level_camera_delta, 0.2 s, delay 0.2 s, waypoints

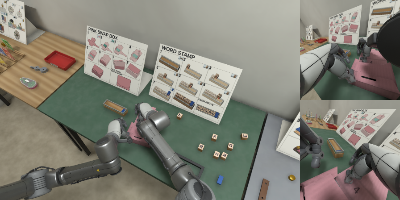R -120 907 586, -41 90 13, -22 -24 95, 14, tips 16 29 122, 18 73 124, 7 47 80, -11 43 71. L -159 864 483, 33 90 30, 31 20 -93, 12, tips 17 -32 121, 18 -72 123, 7 -47 80, -11 -43 71. Base. Camera 918, -4 79 61, 100 6 0

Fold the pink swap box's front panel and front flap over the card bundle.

R520489509494515491513t498489503m500500500r500500500 L499508501500500501509t498508504i500500500m500500500r500500500 B500500500
